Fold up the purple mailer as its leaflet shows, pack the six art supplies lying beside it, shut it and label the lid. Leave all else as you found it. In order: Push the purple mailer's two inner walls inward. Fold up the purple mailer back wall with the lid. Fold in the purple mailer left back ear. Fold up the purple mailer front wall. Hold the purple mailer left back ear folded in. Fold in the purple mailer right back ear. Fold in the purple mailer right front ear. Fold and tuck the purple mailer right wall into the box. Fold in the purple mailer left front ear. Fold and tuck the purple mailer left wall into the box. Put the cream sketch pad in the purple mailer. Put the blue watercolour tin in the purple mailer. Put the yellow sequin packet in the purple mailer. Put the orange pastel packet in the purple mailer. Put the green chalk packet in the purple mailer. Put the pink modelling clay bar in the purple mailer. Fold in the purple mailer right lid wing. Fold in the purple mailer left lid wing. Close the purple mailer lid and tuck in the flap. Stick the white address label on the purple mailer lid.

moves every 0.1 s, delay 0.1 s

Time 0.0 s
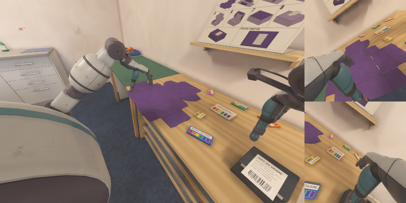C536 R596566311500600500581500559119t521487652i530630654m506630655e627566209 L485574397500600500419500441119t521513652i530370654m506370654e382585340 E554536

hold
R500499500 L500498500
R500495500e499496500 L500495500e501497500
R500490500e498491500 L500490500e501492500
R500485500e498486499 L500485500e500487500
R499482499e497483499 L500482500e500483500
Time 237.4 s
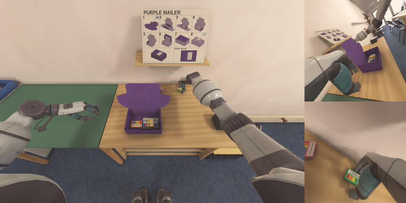C550 R575677443500600501501499600059t521517653i529597655m506597654e604612306 L408638340533593518418538456035t522470653i530414654m506414654e347600213 E500550

Rt501510500i500487500m500489500
Rt501510500i500494500m500495500
Rt500509500i500493499m500495500
Rt500501499m500499499
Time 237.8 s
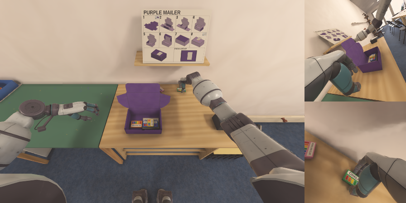C550 R575677443500600501501499600042t521525653i529589655m506587655e604612306 L408638340533593518418538456035t522470653i530414654m506414654e347600213 E500550

Rt500506499i500492498m500497499
Rt501511497i500489497m500495498
Rt501513498i500490498
Rt501514498i500490498m500495499
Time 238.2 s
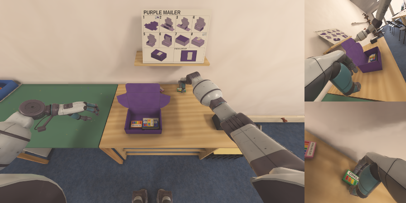C550 R575677443500600500501500600040t521526653i529587654m506586654e604612306 L408638340534593518418538456035t522470653i530414654m506414654e347600213 E500550

R501505499t501513498
R501500499
R501494497
R501490491t501512498
R500488482i500491499
R501493470i500492499
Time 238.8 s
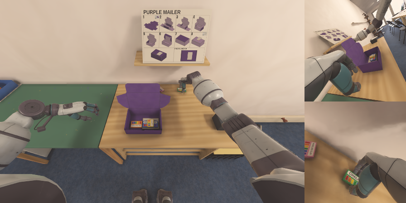C550 R575675441500600500501500600040t521526653i530586654m506585654e606612304 L408638339533593518418538456035t522470653i530414654m506414654e347600212 E500550

R500496462
R501496457
R498496453e529507464
R490494449e527506465
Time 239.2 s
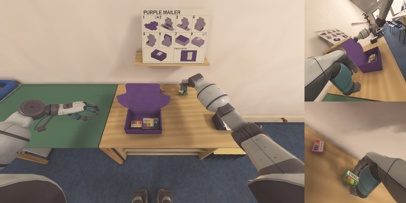C550 R575672427501600501501499600040t521526653i530586655m506585654e615616293 L408638340534592518419538456035t522470653i530414654m506414654e347600212 E500550

R480491448e522506467
R476489447e518506470
R476488448e516504472
R476486448
